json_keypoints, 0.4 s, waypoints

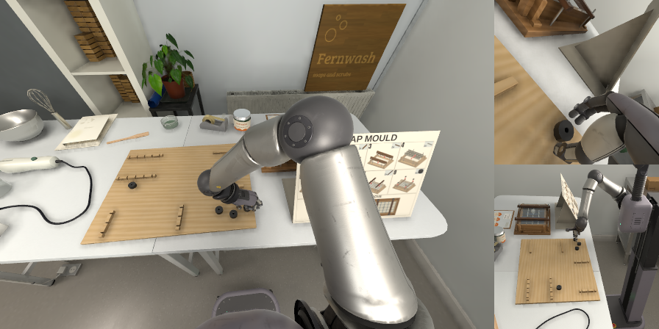R 399 -35 31, 0 0 -100, 0 -100 0, 38, tips 12 14 105, 20 65 106, 5 65 105, -8 34 55. Base. Head -6 49. Camera 129 -8 563, 66 -6 -75, -10 -100 0
{"arm": {"points": [399.0, -35.4, 151.2, 398.9, -5.8, 31.3, 398.9, -63.8, 31.0], "thumb": [12.4, 14.2, 104.8], "index": [20.3, 64.6, 105.6], "middle": [5.1, 64.9, 105.3], "ring": [-8.1, 33.7, 55.2]}, "base": [0.0, 0.0, 0.000], "head": [-0.098, 0.850]}

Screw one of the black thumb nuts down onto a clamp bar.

{"arm": {"points": [398.2, -35.5, 144.5, 398.3, -6.4, 24.6, 398.3, -63.3, 24.3], "thumb": [12.5, 16.9, 104.8], "index": [20.2, 62.2, 105.6], "middle": [5.1, 62.9, 105.3], "ring": [-8.2, 33.6, 55.3]}, "base": [0.1, -0.1, 0.000]}
